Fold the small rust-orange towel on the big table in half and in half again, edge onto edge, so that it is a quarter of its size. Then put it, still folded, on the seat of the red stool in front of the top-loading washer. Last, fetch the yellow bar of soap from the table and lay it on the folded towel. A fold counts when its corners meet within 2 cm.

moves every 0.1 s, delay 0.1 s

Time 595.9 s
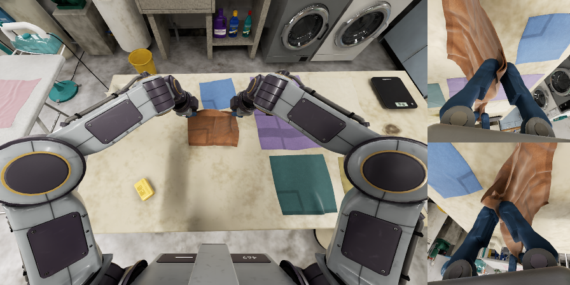C569 R520615327476592531499532405002e564551259 L481615327524592531500468595002e438549258 E500569

R501460507513500500500 L500459507513500500500
R501468503510500500500 L499468503510500500500
R500486488503500500500 L500486488503500500500
R500504471496500500500 L500504471496500500500
R500519456491500500500 L500519456490500500500
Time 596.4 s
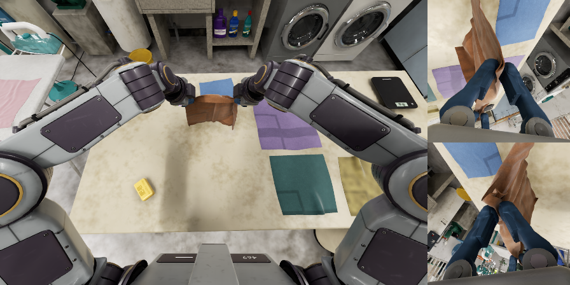C569 R520602327476587544499545411002e567545253 L481602327524587544500455589002e435543252 E500569

R500527449488499500500 L500527449488500500500
R500534449486499500500 L500534450486501500500
R500540452485500500500e516509503 L500540452485501500500
R500544456484500500500e513514508 L500544456484501500500
R500547458484500500500 L500547458485500500500e489515511
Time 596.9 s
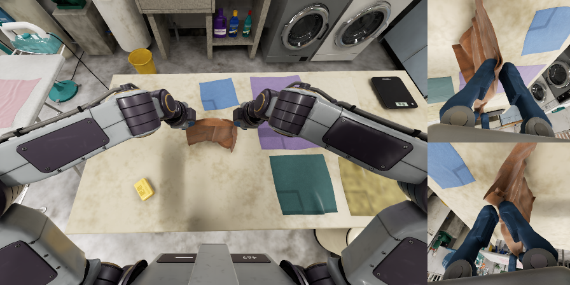C569 R520614308476593529499530405002e575546252 L481614308525593529500470596002e428543251 E500569

R500548458484499500500 L500548458485500500500
R500548458485500500500 L500547459485500500500
R500546458484500500500 L500546458484500500500
R500545458484500500500 L500545458483500500500
R500544458483500500500 L499544457483500500500
